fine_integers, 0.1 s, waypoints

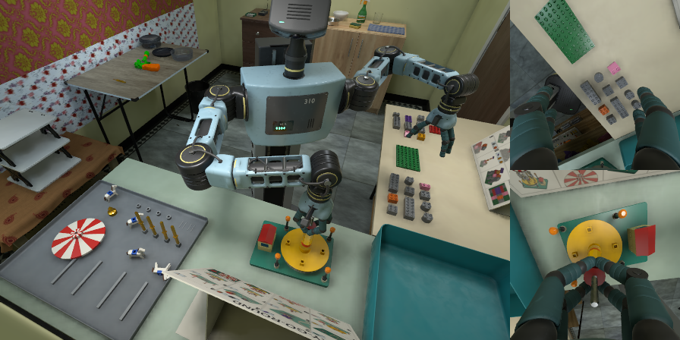R 430 -24 942, -1 0 -100, -63 -78 0, 0, tips 20 -6 130, 19 7 130, -19 8 130, -19 -9 130. L 169 506 977, 0 -1 -100, 92 39 0, 112, tips 19 66 131, 19 -66 131, -19 -66 131, -19 66 131. Base. Camera 838 -254 1575, -72 12 -69, 16 99 1
43045,-2421,94191,29598,-10484,-115,0,1952,-558,12973,1857,669,12955,-1857,783,13027,-1857,-950,13005,16912,50556,97667,17280,26146,-77,11170,1856,6604,13107,1857,-6613,13102,-1857,-6612,13102,-1857,6609,13104,0,0,0

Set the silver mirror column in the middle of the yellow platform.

43045,-2421,93591,29528,-10569,87,0,1847,130,12656,1857,-572,12317,-1857,-620,12333,-1857,453,12345,16918,50551,97642,17283,26151,-63,11170,1856,6611,13104,1857,-6611,13103,-1857,-6611,13103,-1857,6615,13101,13,9,-2
